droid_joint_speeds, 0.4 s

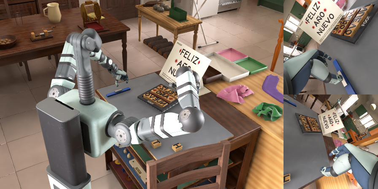R joints 170 62 43 117 68 -20 -51, 436 -296 277, 0 0 -100, 97 26 0, 28, tips 12 11 104, 12 68 105, 5 37 63, -8 34 56. L joints 139 18 -3 99 -9 -6 -32, 579 263 91, 0 0 -100, -95 30 0, 38, tips 12 -5 104, 12 -75 105, 5 -36 62, -8 -34 55. Torso joints 652. Base. Camera -661 -837 1108, 66 50 -55, 61 -79 0

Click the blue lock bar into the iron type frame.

[0.00, 0.00, 0.00, 0.00, 0.00, 0.00, 0.00, 0.65, 0.000, 0.000, 0.000, 0.000, 0.000, 0.000, 0.000, 0.000, 0.000, 0.000, 0.000, 0.000, -0.09, 0.13, -0.10, -0.01, -0.12, 0.05, -0.19, 0.48, 0.000, 0.000, 0.000, 0.000, 0.000, 0.000, 0.000, 0.000, 0.000, 0.000, 0.000, 0.000, 0.000, 0.000, 0.000, 0.000]
